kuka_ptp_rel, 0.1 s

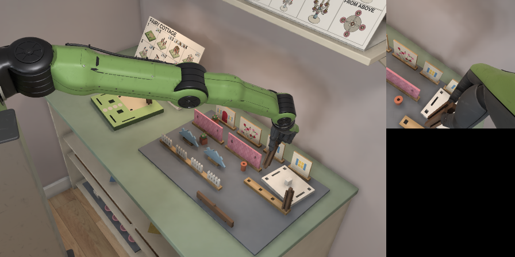R joints -65 70 23 42 137, -14 -799 1039, 5 19 -98, 34 -92 -16, 5, tips 15 31 124, 16 58 125, 7 45 64, -10 42 56. Torso joints 894. Base. Camera -708 -171 1859, 69 -33 -64, -43 -90 1

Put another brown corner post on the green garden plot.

PTP_REL {A1 1.76, A2 0.47, A3 -0.64, A4 -1.57, A5 -1.12}
GRIP(0.0)
